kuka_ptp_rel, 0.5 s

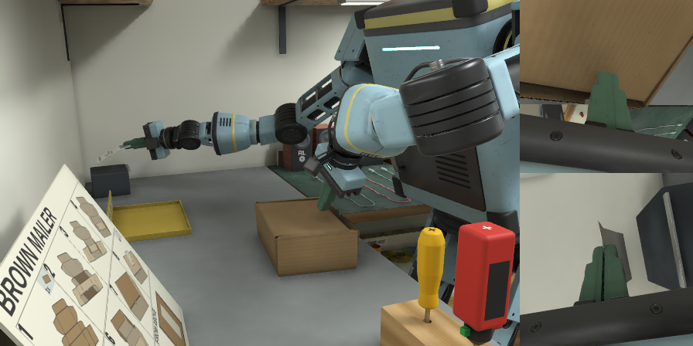R joints 43 47 -2 53 -2 -10 -52, 610 -747 968, 84 -52 -15, -18 -1 -98, 0. L joints 98 23 -105 128 58 -54 119, 297 -46 926, 5 -50 -87, 9 -86 50, 0. Torso joints 478. Base. Camera 753 798 1230, -34 -91 -24, -93 36 -3

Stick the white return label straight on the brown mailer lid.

R: PTP_REL {A1 -2.45, A2 2.05, A3 -2.99, A4 4.34, A5 3.44, A6 0.48, A7 1.17}
R: GRIP(0.0)
L: PTP_REL {A1 1.29, A2 0.22, A3 -0.42, A4 0.67, A5 0.53, A6 0.43, A7 0.56}
L: GRIP(0.3)
